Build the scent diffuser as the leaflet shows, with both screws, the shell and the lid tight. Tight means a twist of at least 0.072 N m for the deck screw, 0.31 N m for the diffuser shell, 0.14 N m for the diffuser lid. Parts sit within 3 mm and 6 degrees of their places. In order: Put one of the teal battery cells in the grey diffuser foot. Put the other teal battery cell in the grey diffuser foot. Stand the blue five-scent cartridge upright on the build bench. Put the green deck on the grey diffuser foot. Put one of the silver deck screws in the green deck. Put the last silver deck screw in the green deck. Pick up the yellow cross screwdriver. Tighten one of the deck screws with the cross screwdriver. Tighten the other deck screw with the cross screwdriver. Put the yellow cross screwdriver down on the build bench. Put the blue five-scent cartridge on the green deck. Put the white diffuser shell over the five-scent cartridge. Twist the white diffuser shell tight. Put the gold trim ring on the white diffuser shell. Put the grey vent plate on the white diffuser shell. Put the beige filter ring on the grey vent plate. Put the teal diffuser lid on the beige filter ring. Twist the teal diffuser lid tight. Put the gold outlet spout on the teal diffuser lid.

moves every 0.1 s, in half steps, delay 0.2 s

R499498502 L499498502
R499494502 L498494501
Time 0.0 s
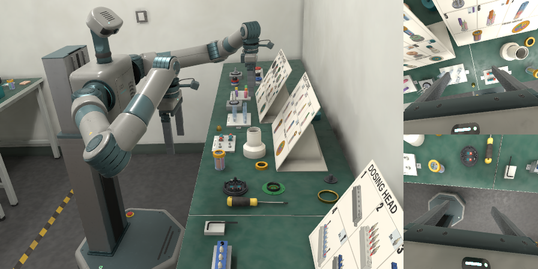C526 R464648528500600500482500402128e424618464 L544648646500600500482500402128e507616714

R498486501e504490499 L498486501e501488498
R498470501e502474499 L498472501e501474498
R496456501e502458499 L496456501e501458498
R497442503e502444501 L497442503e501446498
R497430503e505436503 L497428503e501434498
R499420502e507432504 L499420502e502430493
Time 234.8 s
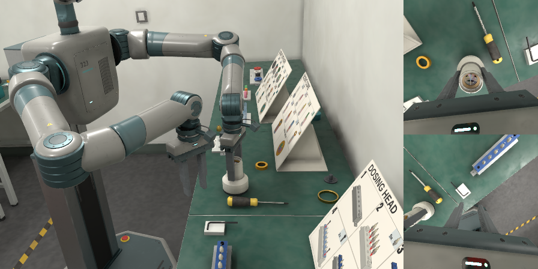C526 R481660473500600500418500443044e415595418 L513684529500600500459500409056e514586609

L499500503500500500490
L499506503500500500490
L499510503500508500500
L498512501500542500500
L496514501500580500500
L496514501500612500500e499504492
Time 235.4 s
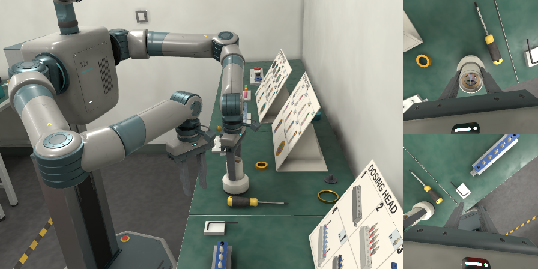C526 R480659473500600500418500443044e415595418 L513684529500600500460500408057e514586608

L496514501498626501500e500502494
L496516501500632500500e499502492
L496516501500634500500e499506496
L496518501498634501500e499508496
L496518501498636501500e499508496
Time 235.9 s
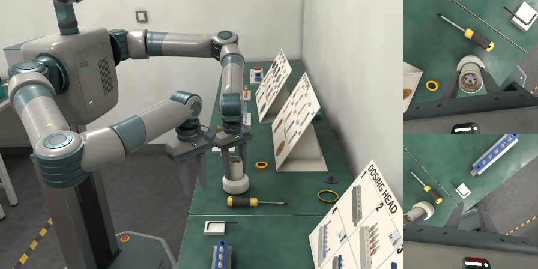C526 R480660473500600500418500443044e416595418 L513684528500600500411500454057e514585608

L496520501500636500500e499508496
L495520504500636500500e499510496
L495520504500634500500e499510498
L495522504500634500500e499510496
L495522504501634502500e499510496
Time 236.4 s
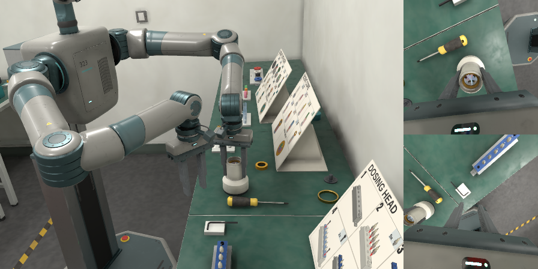C526 R480660473500600500418500443044e415595418 L513684528500600500410500543057e513584607

L497522503501632502500e499510496
L497524503501618502500e499512496
L497524503500600500500e499512496
L497524503500588500500
L497522503500580500500
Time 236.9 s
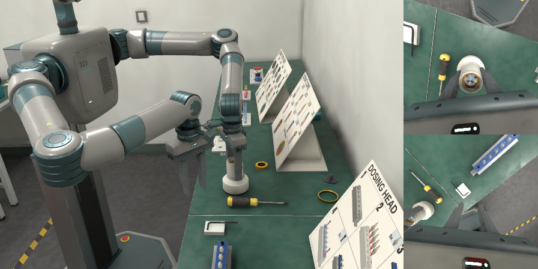C526 R480660473500600500418500443044e416595418 L513684529500600500477500597057e514583607

L497524503500580500500
L497524503500580500500
L497524503500580500500
L497524503500580500500e499510492
L497524503500580500500
